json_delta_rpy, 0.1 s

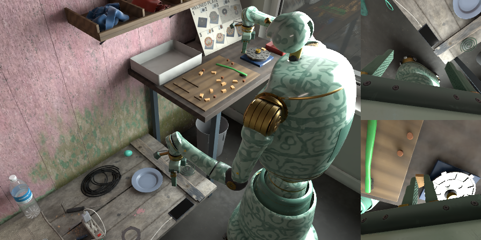R 523 -478 906, 1 0 -100, 44 -90 1, 15. L 422 292 630, 0 0 -100, 47 -88 0, 110. Base. Camera -139 991 1746, 46 -60 -66, -80 -61 0

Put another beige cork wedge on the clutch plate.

{"right": {"position": {"x": -16.0, "y": -11.6, "z": -1.4}, "rotation": {"roll": 0.1, "pitch": 0.3, "yaw": -1.3}, "grip": 0.07}}
